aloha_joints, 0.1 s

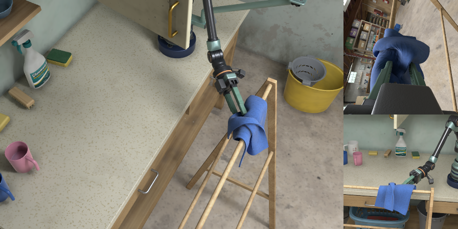R joints -48 27 118 -39 76, 400 442 220, 65 71 -27, 0 -35 -93, 36. Camera 1220 590 1290, -53 -26 -80, -47 88 2
[-0.835, 0.466, 2.060, -0.683, 1.327, 0.44]

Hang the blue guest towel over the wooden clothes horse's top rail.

[-0.836, 0.457, 2.076, -0.691, 1.328, 0.44]
